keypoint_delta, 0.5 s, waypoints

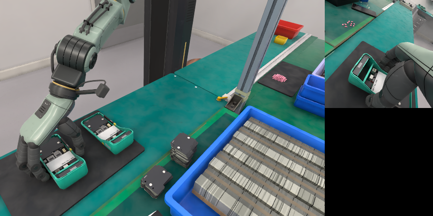R -219 439 304, 13 98 -12, -68 0 -74, 73, tips 19 10 149, 27 102 150, 5 102 150, -17 101 145. Camera 460, 4 64 77, 100 -7 0

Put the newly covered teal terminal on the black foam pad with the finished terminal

R500498500515500516485500484t500490500i500510500m500516500r501512500
